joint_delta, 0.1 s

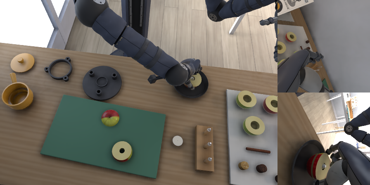R joints 85 -10 -120 56 -24 57 35, 445 202 50, 12 52 -84, -98 18 -3, 46, tips 15 5 124, 15 87 125, 6 45 64, -10 42 57, -22 41 52. L joints 8 22 45 126 69 -83 81, 477 371 321, 58 -82 -1, -75 -53 39, 96, tips 15 12 123, 21 -106 124, 4 -106 125, -13 -107 122, -28 -104 102. Torso joints 760. Camera 868 -56 797, -44 5 -90, 5 100 3

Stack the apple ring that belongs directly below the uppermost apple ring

R496502506500491499504485t500507500i501493500m500500500r500500500l500500500 L501501500499500500500500
